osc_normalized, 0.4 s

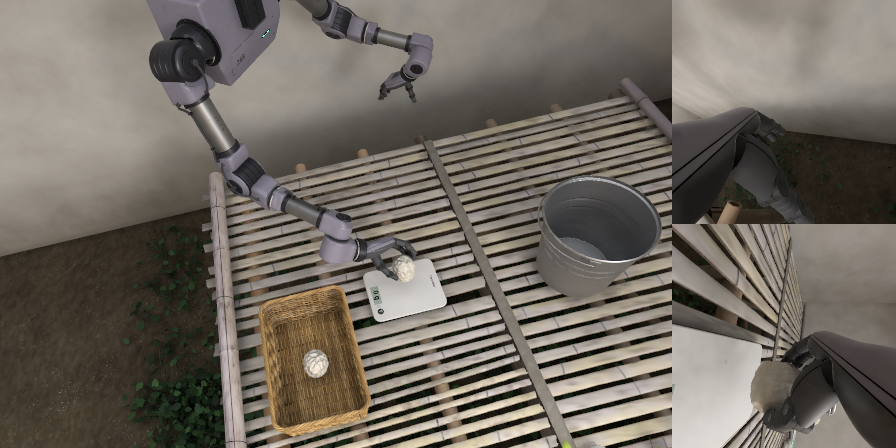R 604 -216 106, 78 -8 -62, 12 99 3, 61, tips 15 11 124, 24 87 125, 5 87 125, -14 82 122, -35 82 109. L 297 469 102, 7 6 -100, 99 -10 7, 96, tips 15 12 123, 26 -105 124, 5 -106 125, -16 -106 122, -40 -102 103. Base. Camera 900 -866 1322, -36 47 -81, 87 47 -12

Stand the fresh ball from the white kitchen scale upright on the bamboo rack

[-0.156, 0.050, 0.084, -0.001, 0.010, 0.046, 0.03, 0.000, 0.000, 0.000, 0.000, 0.000, 0.000, 0.000, 0.000, 0.000, 0.000, 0.000, 0.000, 0.000, 0.000, 0.000, 0.000, 0.000, 0.000, 0.000, 0.000, 0.000, -1.00, 0.000, 0.000, 0.000, 0.000, 0.000, 0.000, 0.000, 0.000, 0.000, 0.000, 0.000, 0.000, 0.000, 0.000, 0.000, 0.000, 0.000, 0.000]
